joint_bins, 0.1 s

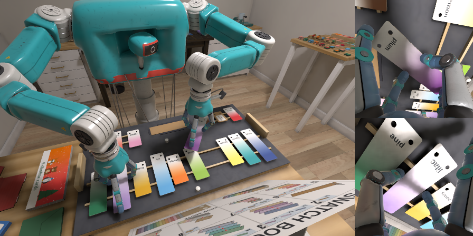R joints 69 33 -67 75 76 -86 -37, 528 -154 40, 0 0 -100, 0 100 0, 44, tips 0 -29 123, 93 0 111, 0 29 123, -93 0 111. L joints 70 38 -64 98 -102 94 126, 452 122 95, 1 0 -100, 58 81 0, 30, tips 0 22 123, 78 0 121, 0 -21 123, -79 0 121. Torso joints 480. Base. Camera 825 -70 495, -72 23 -65, 31 95 -1

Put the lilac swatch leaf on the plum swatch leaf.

128 128 128 128 128 128 128 91 128 128 128 128 128 128 128 128 128 128 128 128 128 128 125 144 128 128 108 32 128 128 128 128 128 128 128 128 128 128 128 128 128 128 128 128
